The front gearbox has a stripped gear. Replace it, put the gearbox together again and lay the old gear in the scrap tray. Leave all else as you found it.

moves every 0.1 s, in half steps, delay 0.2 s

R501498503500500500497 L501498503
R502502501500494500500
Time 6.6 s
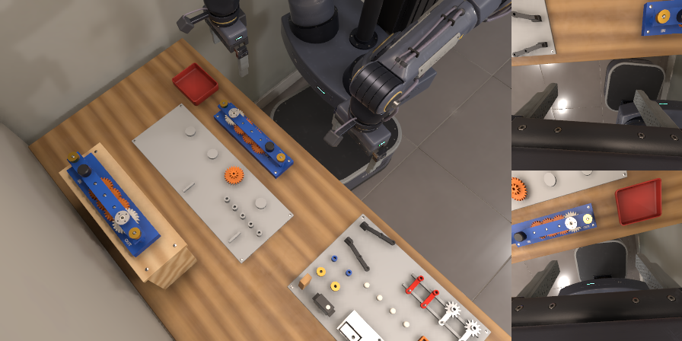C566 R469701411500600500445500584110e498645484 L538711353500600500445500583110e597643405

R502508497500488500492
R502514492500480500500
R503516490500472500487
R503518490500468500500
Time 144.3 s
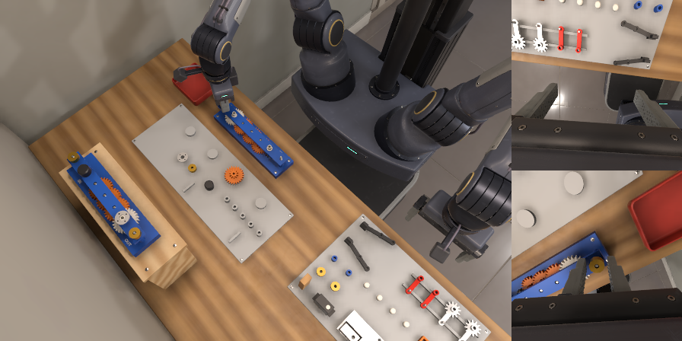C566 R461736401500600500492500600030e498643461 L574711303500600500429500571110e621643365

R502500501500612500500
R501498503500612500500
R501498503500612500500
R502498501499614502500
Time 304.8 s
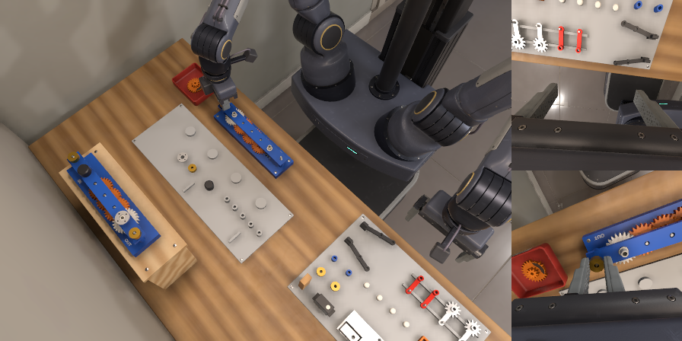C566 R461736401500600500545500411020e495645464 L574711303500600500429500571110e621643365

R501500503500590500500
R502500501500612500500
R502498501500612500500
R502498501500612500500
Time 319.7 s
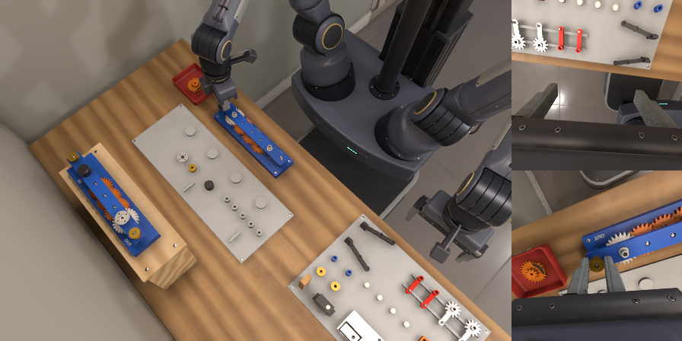C566 R461736401500600500544500410021e496645464 L574711303500600500429500571110e621643365

R499498502500608500500
R502500501500610500500
R502500501500614500500
R502500501500612500500
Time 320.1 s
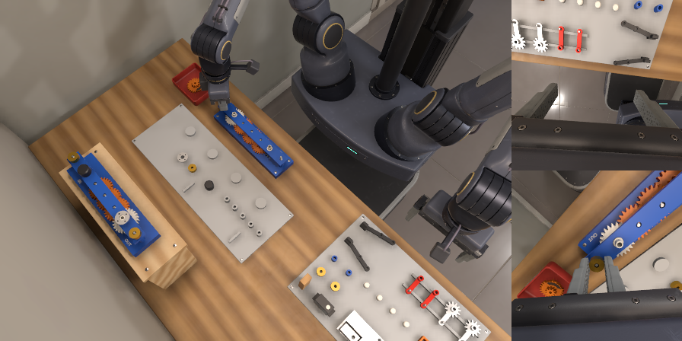C566 R461736401500600500476500403021e496645463 L574711303500600500429500571110e621643365

R502500501500612500500
R502500501500612500500
R502498501500612500500
R500498500500612500500
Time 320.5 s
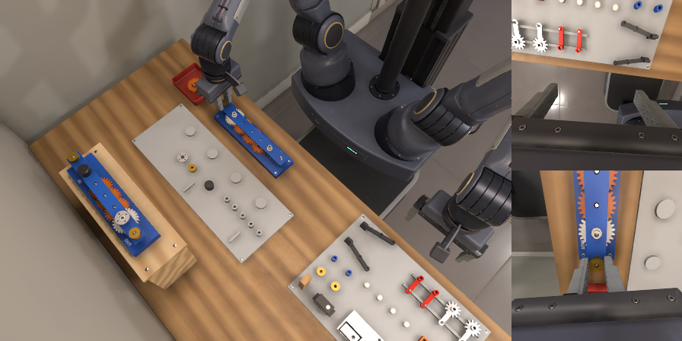C566 R461736401500600500413500450021e497644463 L574711303500600500429500571110e621643365

R500498500500610500500
R500498500499610502500
R500498500499612502500
R500498500500612500500
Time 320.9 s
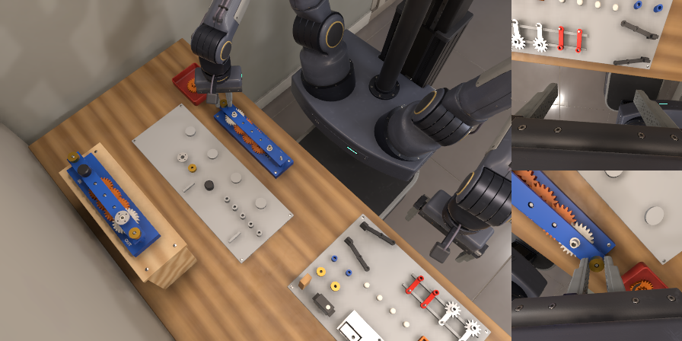C566 R462736401500600500402500518021e497644462 L574711303500600500429500571110e621643365

R500498500500612500500
R500500500499610502500
R500500500499612502500
R499500502499612502500
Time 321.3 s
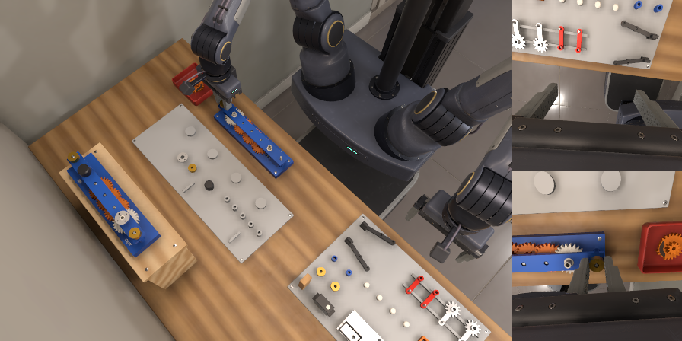C566 R462736401500600500444500583021e498644462 L574711303500600500429500571110e621643365

R499498502500612500500
R499498502500612500500
R499498502499614502500
R499498502499612502500
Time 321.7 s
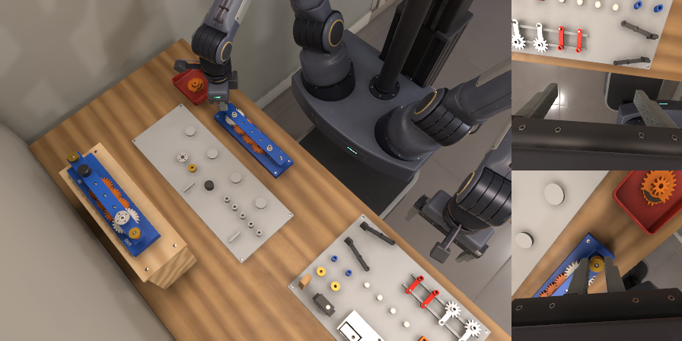C566 R462736401500600500521500598021e498644461 L574711303500600500429500571110e621643365

R499498502499612502500
R499498502500612500500e498502503
R499498502500614500500
R499498502499606502500
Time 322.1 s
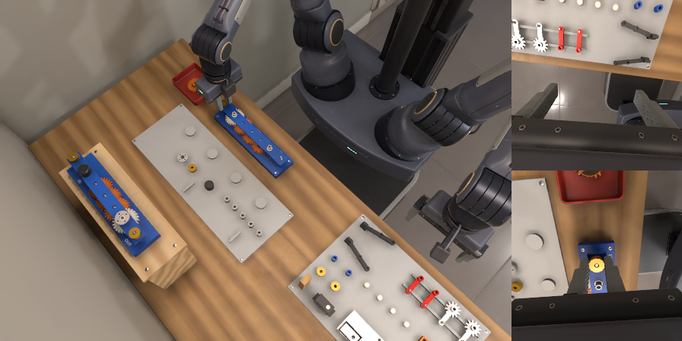C566 R462736401500600501585500553021e498643461 L574711303500600500429500571110e621643365

R499498502499566502500
R501498503499526502500
hold
R501498503500500500500
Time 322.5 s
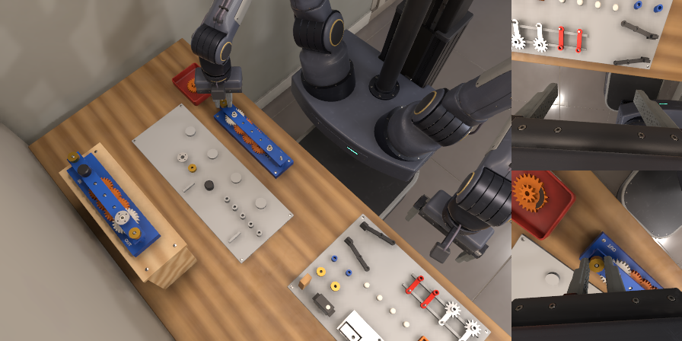C566 R462736401500600500600500495021e499644461 L574711303500600500429500571110e621643365

hold
hold
R501498503500500500515
R501498503500500500509
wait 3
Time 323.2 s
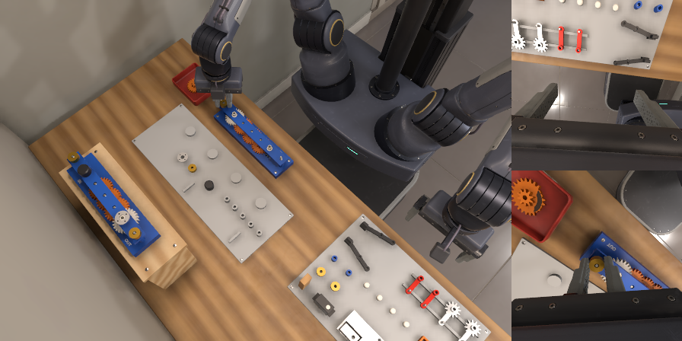C566 R461736401500600500600500494028e499644461 L574711303500600500429500571110e621643365

hold
hold
R502500501500500500504
hold
hold
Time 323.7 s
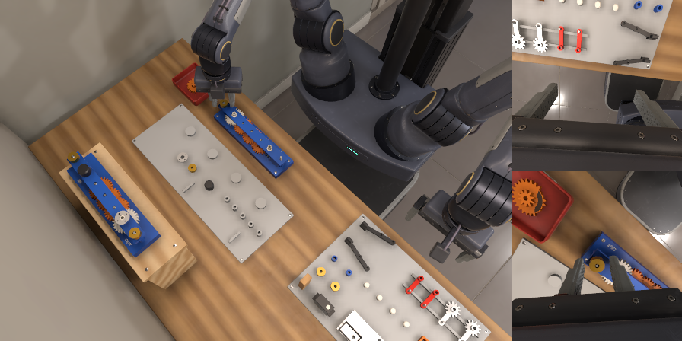C566 R461736401500600500600500494030e499644461 L574711303500600500429500571110e621643365

R501498503500476500500
R499498502500432500500
R500498500500402500500
R502500501500390500500
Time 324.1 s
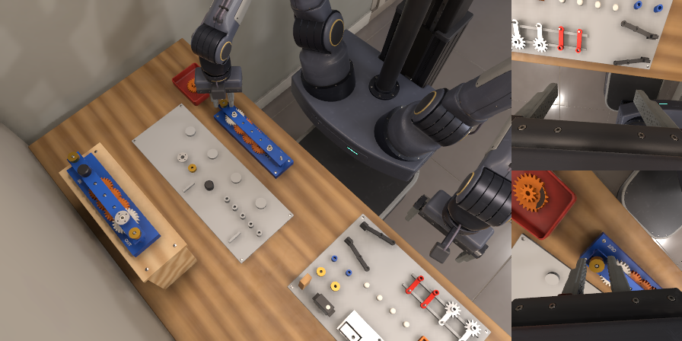C566 R461736401500600500597500525030e498644461 L574711303500600500429500571110e621643365

R502500501500388500500
R501498503500388500500
R501498503500388500500
R501498503500386500500
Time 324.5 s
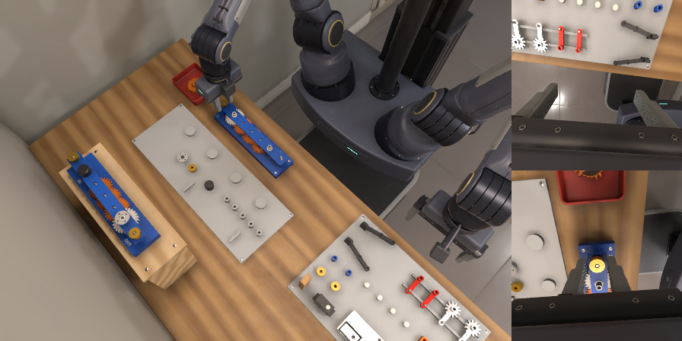C566 R461736401500600500558500581030e498644462 L574711303500600500429500571110e621643365

R502500501500390500500
R502500501500388500500
R502500501500386500500
R501498503500388500500
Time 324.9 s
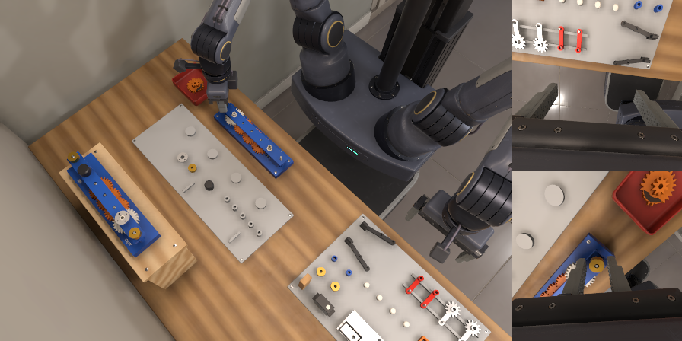C566 R461736401500600500482500598030e497644462 L574711303500600500429500571110e621643365

R501498503500388500500
R502498501500388500500
R500500500500386500500
R500500500500388500500
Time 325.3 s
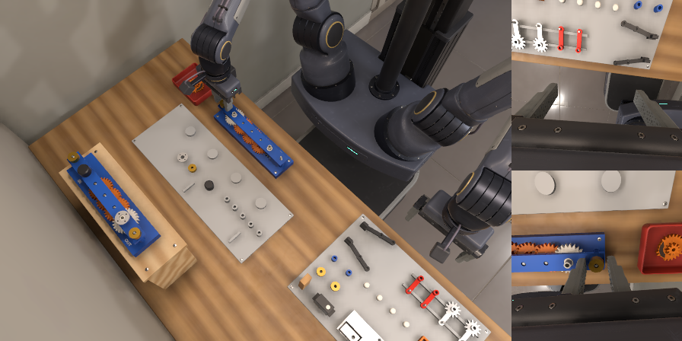C566 R461736401500600500416500554030e497644463 L574711303500600500429500571110e621643365

R501498503499390502500
R502498501499388502500
R502498501500388500500
R502500501500388500500
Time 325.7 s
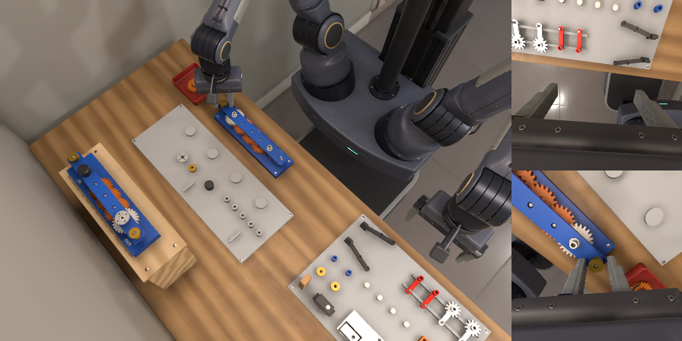C566 R461736401500600499403500477030e497645463 L574711303500600500429500571110e621643365

R501500503500388500500
R501498503500388500500
R502498501500386500500
R502498501499388502500
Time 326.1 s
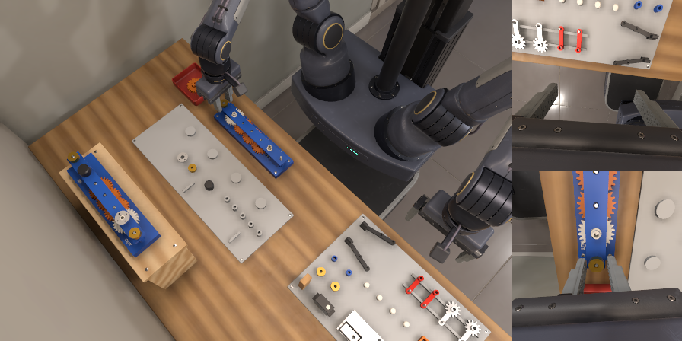C566 R461736401501600500449500414030e496645463 L574711303500600500429500571110e621643365

R502500501499390502500
R501498503500388500500
R499500502500412500500
R500498500500454500500
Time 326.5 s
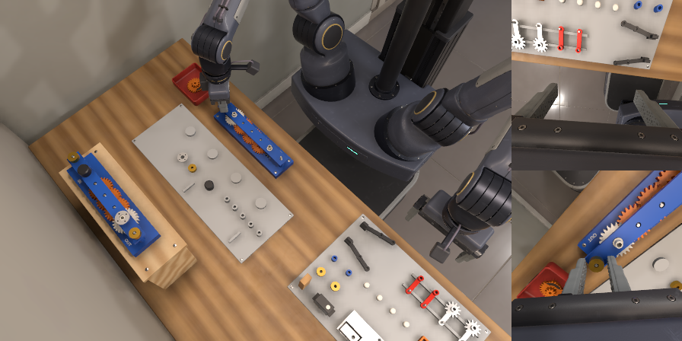C566 R462736401500600500527500404030e495645464 L574711303500600500429500571110e621643365

hold
hold
hold
R501500503500502500487
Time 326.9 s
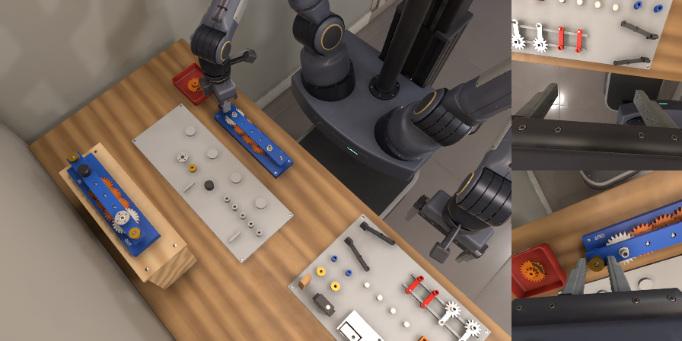C566 R461736401500600500546500411030e495645464 L574711303500600500429500571110e621643365

hold
hold
R502498501
hold
hold
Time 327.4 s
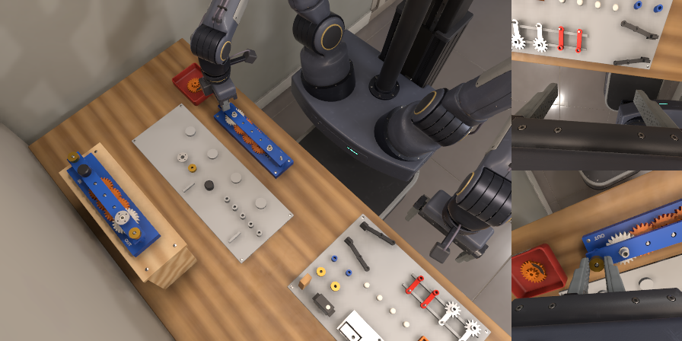C566 R461736401501600500545500411020e495645464 L574711303500600500429500571110e621643365

R502498501499524502500
R502498501499566502500
R502498501500598500500
R502498501500610500500
R502498501500610500500
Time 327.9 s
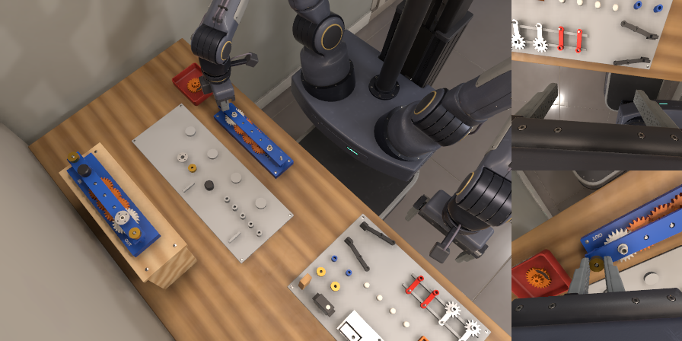C566 R461736401500600500516500401020e495645464 L574711303500600500429500571110e621643365

R502498501500610500500
R502498501500610500500
R502498501500610500500
R503498499499612502500
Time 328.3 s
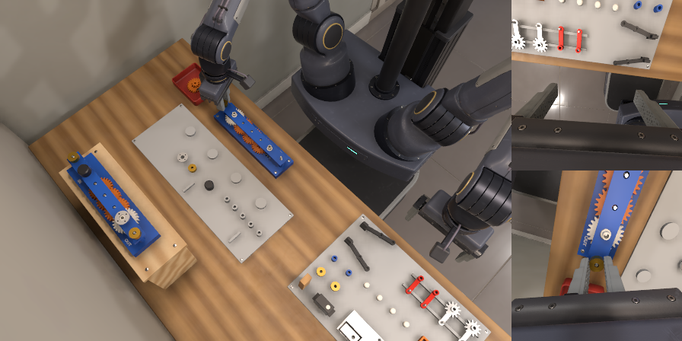C566 R461736401500600500440500420020e496645463 L574711303500600500429500571110e621643365

R501498498499612502500
R501498498498612499500
R501498498498612499500
R501498498497612501500
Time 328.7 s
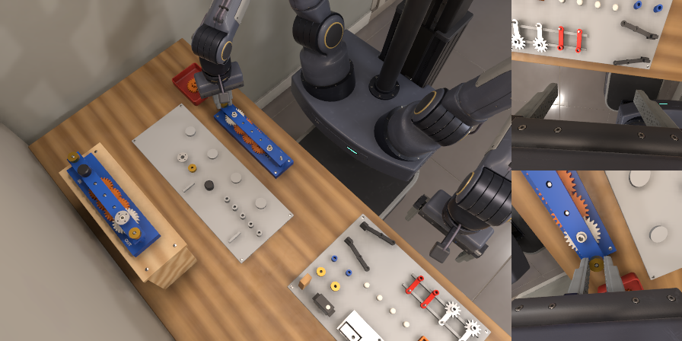C566 R461736401500600500401500487020e497644463 L574711303500600500429500571110e621643365

R500498500499612502500
R498498499500612500500
R498498499500612500500
R498498499499614502500
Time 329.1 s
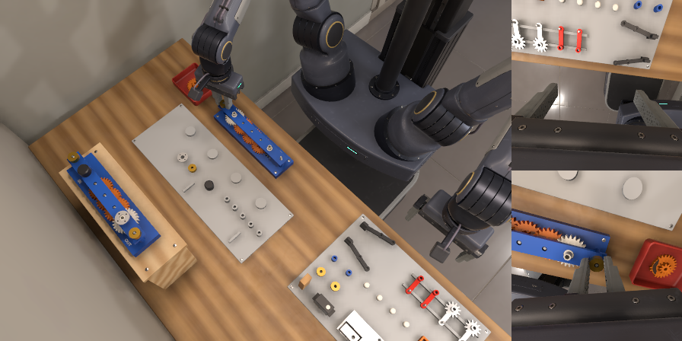C566 R462736401500600500422500562020e497644462 L574711303500600500429500571110e621643365

R498498499499612502500
R497498501499614502500
R497498501499612502500
R497498501499610502500
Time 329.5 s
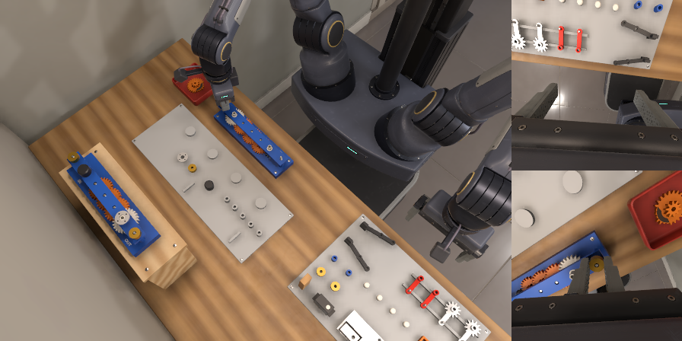C566 R462736401500600500502500600020e498644462 L574711303500600500429500571110e621643365

R497498501499610502500
R497498501499614502500
R499498502499614502500
R499498502499612502500
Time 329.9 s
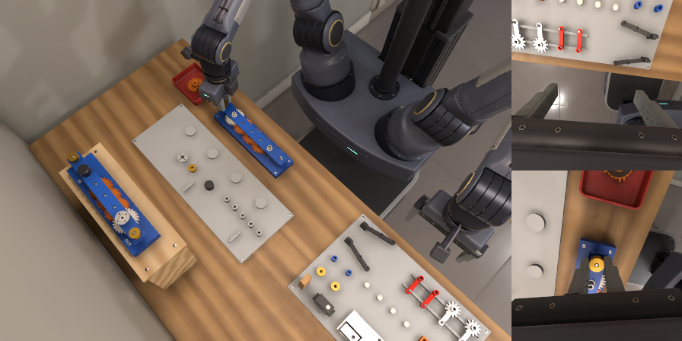C566 R462736401500600500566500575020e498644461 L574711303500600500429500571110e621643365

R498498503499612502500
R498498503500586500500
R499498502500546500500
hold
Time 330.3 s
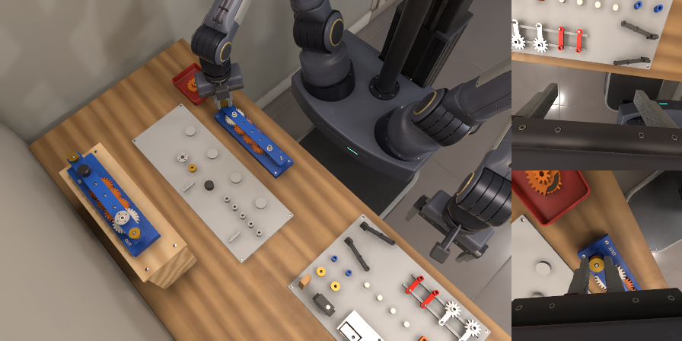C566 R462736401500600500600500506020e499643461 L574711303500600500429500571110e621643365

hold
hold
R501498503502500501515
R501498503502500501510
hold
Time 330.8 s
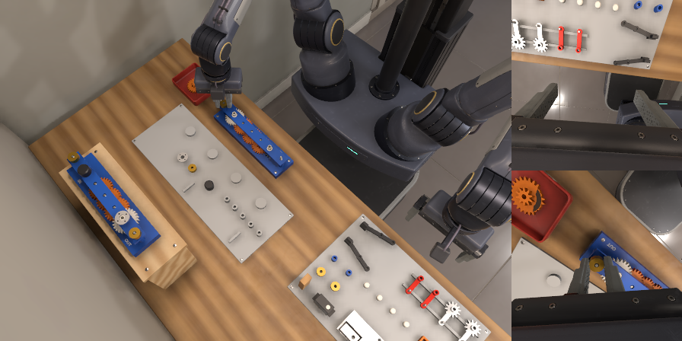C566 R462736401500600500600500494020e499643461 L574711303500600500429500571110e621643365

R501498503
R501498503500476500500
R501498503500434500500
R502500501500400500500
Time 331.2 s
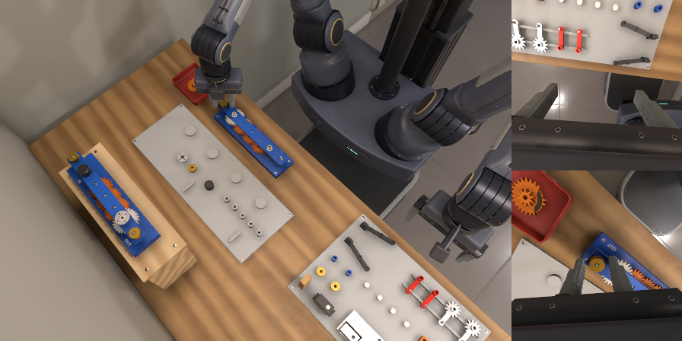C566 R461736401500600501600500496030e499643461 L574711303500600500429500571110e621643365

R502500501500388500500
R501500503500390500500
R502498501500386500500
R502500501500390500500
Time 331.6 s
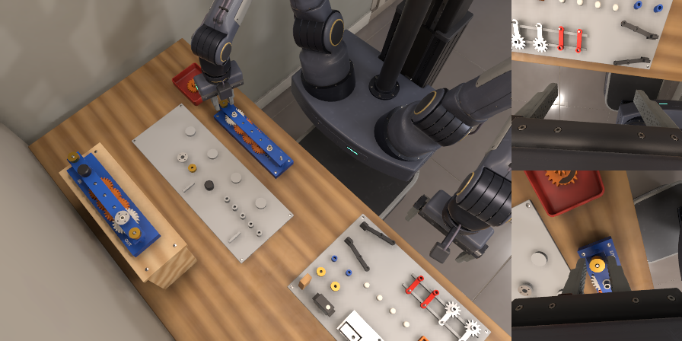C566 R461736401499600501579500561030e498644461 L574711303500600500429500571110e621643365

R502500501500390500500
R501500503500386500500
R501498503500388500500
R501498503500390500500
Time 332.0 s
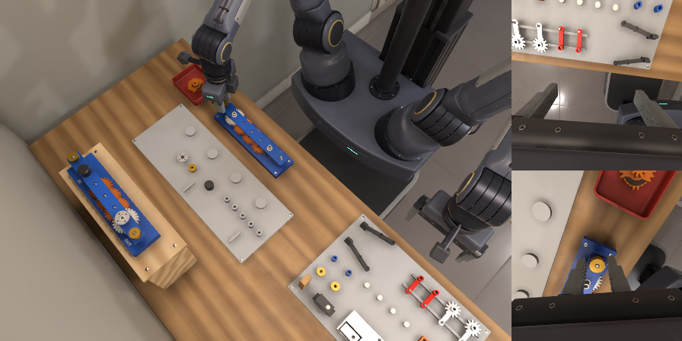C566 R461737401499600500511500599030e498644462 L574711303500600500429500571110e621643365

R502498501500388500500
R502498501500388500500
R502498501500390500500
R499500502502390501500
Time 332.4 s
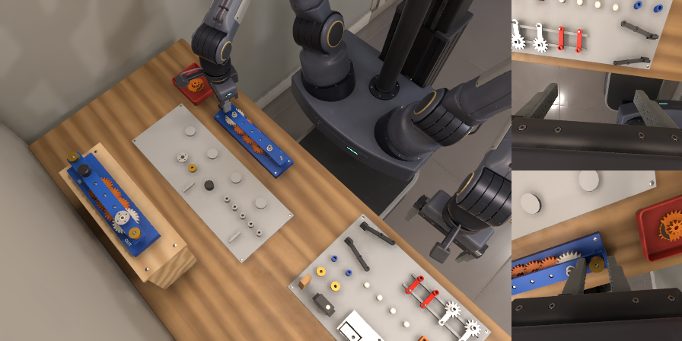C566 R461736401500600499428500570030e497644462 L574711303500600500429500571110e621643365

R499500502502388501500
R502498501500388500500
R502498501500390500500
R502498501500386500500
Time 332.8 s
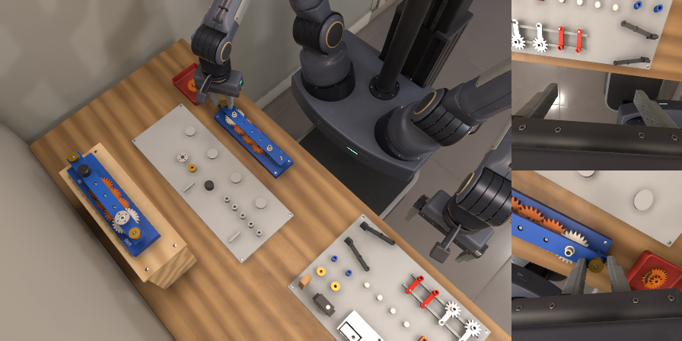C566 R461737401500600500400500508030e497644463 L574711303500600500429500571110e621643365

R501500503500386500500
R501500503500388500500
R502498501500388500500
R502498501500388500500
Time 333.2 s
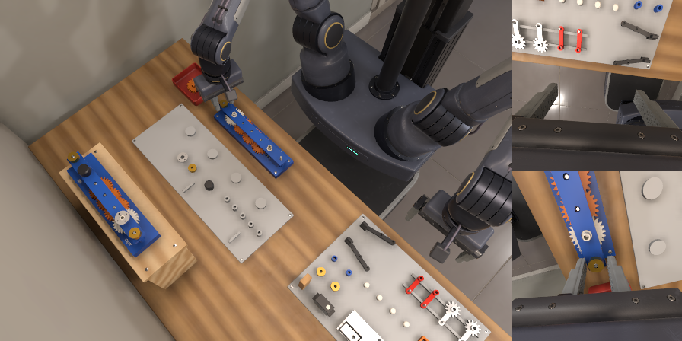C566 R461736401500600500426500433030e496645463 L574711303500600500429500571110e621643365

R502498501500388500500
R501500503499388502500
R501500503499388502500
R501500503500410500500
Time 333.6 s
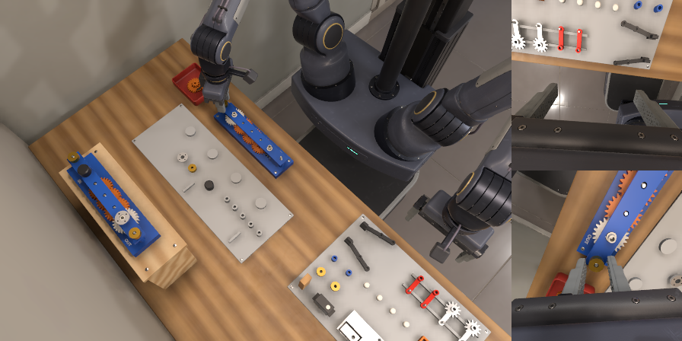C566 R462736401501600500496500400030e496645463 L574711303500600500429500571110e621643365

R502498501500454500500
hold
hold
hold
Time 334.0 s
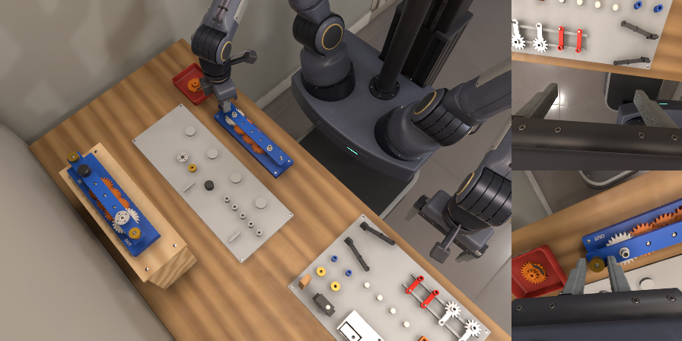C566 R461736401500600500545500411030e496645464 L574711303500600500429500571110e621643365

R502500501500500500487
hold
hold
hold
hold
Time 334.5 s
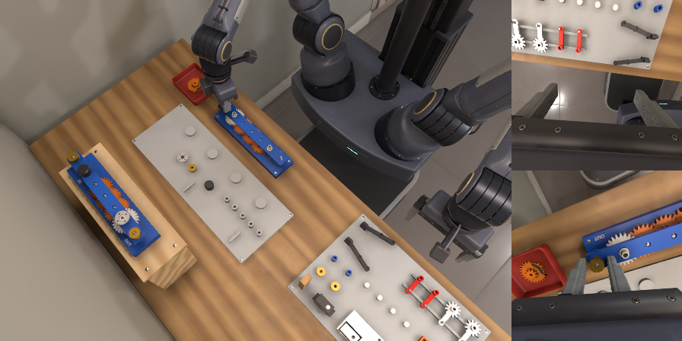C566 R462737401500600500546500411021e495645464 L574711303500600500429500571110e621643365

hold
R502498501500524500500
R502498501500566500500
R502498501500598500500
R502498501500610500500
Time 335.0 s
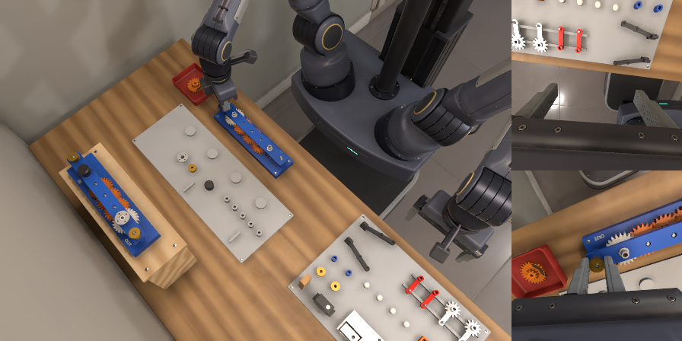C566 R462737401500600500534500406021e496645464 L574711303500600500429500571110e621643365

R502498501500612500500
R501498503500610500500
R501498503500610500500
R502498501500610500500
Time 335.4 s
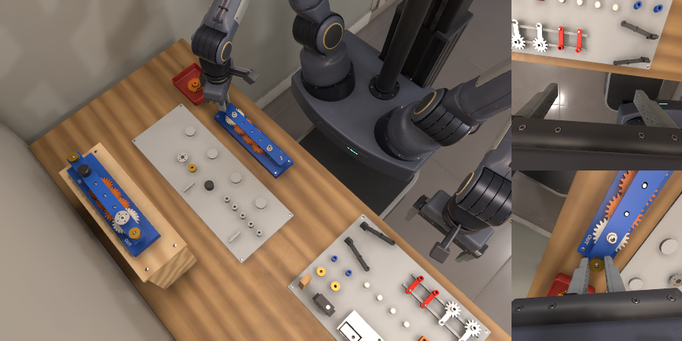C566 R461737401500600500458500409021e496645463 L574711303500600500429500571110e621643365

R502498501500612500500
R500498500499612502500
R500498500499612502500
R500498500500612500500
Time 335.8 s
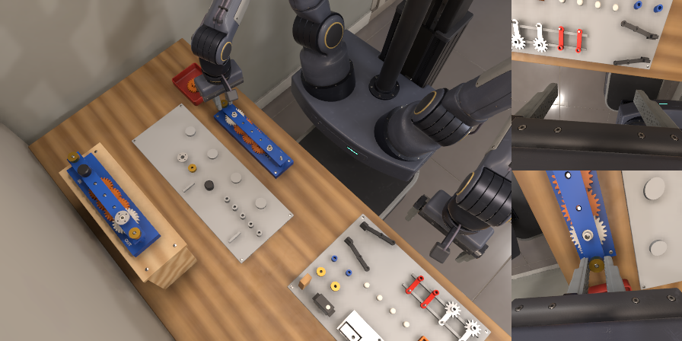C566 R461737401500600500406500466021e497644463 L574711303500600500429500571110e621643365

R500498500498610499500
R500498500497610501500
R499498502499586502500
R499498502500544500500
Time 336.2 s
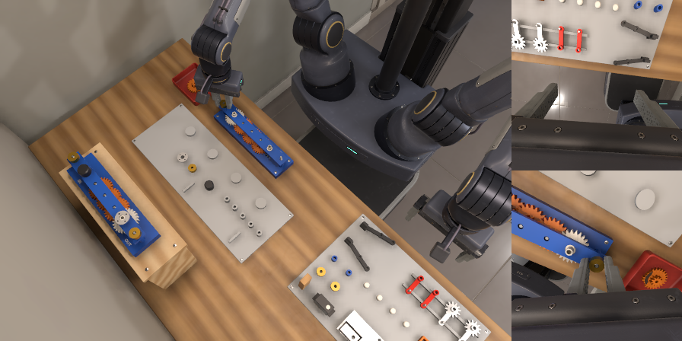C566 R462737401500600500410500544021e497644462 L574711303500600500429500571110e621643365

R499498502500514500500
hold
hold
R499498502499508502500
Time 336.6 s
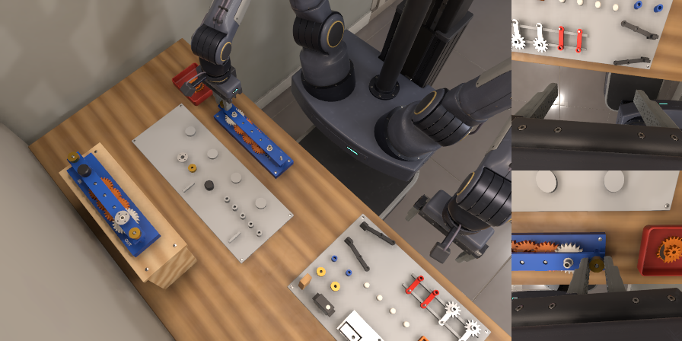C566 R462737401500600500428500569021e497644462 L574711303500600500429500571110e621643365

R499498502499520502500
R499498502500526500500
R499498502500526500500
R499498502500526500500
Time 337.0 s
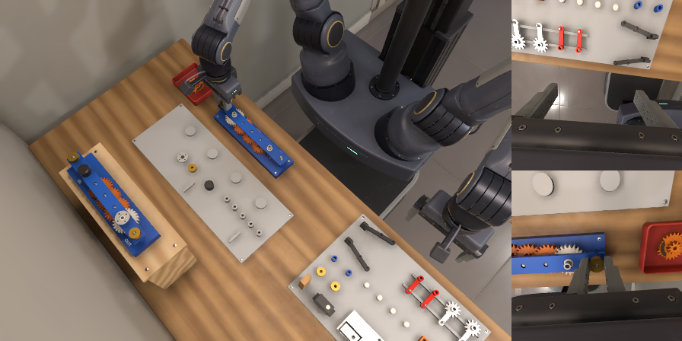C566 R462737401500600500434500575021e497644462 L574711303500600500429500571110e621643365

R499498502499526502500
R499498502499526502500
R499498502500526500500
R499498502500526500500
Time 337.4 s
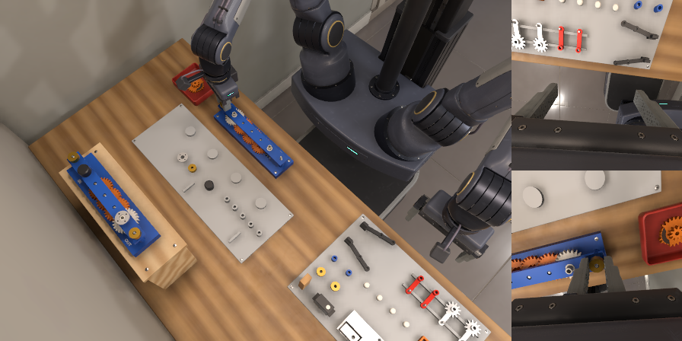C566 R462737401500600500450500587021e498644462 L574711303500600500429500571110e621643365

R499498502500526500500
R499498502499526502500
R499498502499526502500
R500498500500526500500
